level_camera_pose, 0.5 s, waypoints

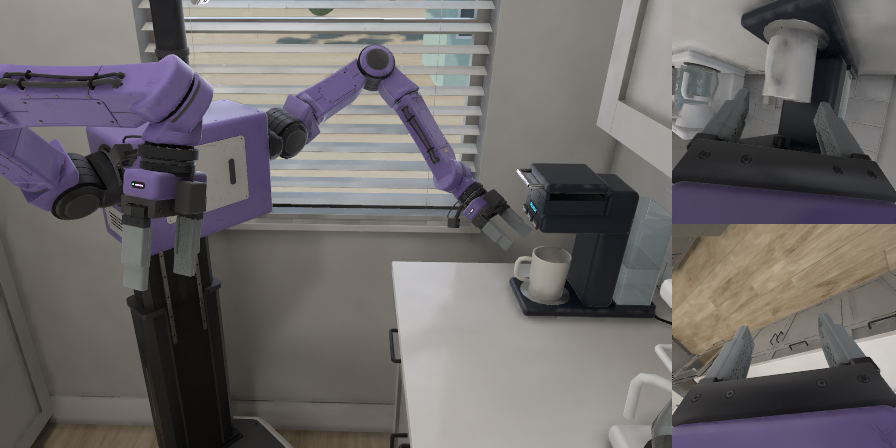R -212 345 566, -11 95 -30, 38 32 87, 77. L 416 587 1118, 64 48 -60, 68 0 73, 78. Camera 727, 0 44 90, 100 0 0
R447586392489595470538532587077 L604647529564548440568500573078

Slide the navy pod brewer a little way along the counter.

R456590401490587452507549587071 L593628536539547421589500545059
